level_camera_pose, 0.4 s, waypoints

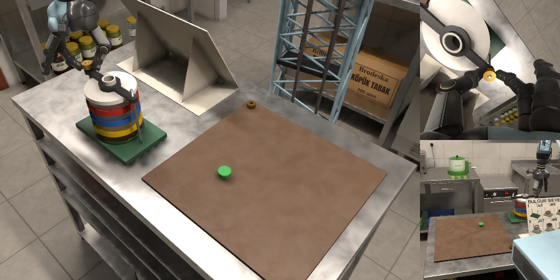R -329 519 835, 0 100 0, -100 0 1, 23, tips 0 -25 176, 30 99 175, 0 21 178, -30 99 175. Base. Camera 718, 0 69 72, 100 1 0
R418630459500600500400500501023t500500500i500500500m500500500r500500500 B500500500

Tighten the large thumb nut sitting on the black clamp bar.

R418630459500600499418500557005t500506498m500491497 B500500499
